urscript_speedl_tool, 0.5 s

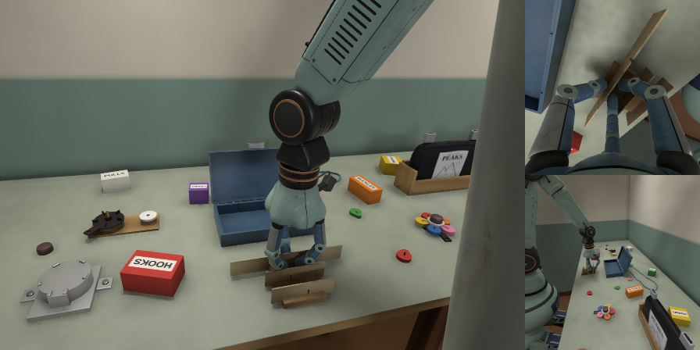R 62 358 411, 0 100 0, 27 0 -96, 19, tips 0 -18 146, 15 9 147, -15 9 147. Base. Camera 386, 2 44 90, 100 -4 0

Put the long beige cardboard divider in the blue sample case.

speedl(in_tool([0.000, -0.002, 0.000, 0.00, 0.00, 0.00]), a=5)
rq_move(250)
set_thumb([0.000, 0.019, -0.001])
set_index([-0.015, -0.010, 0.000])
set_middle([0.015, -0.009, 0.000])
set_base([0.000, 0.000, 0.000])
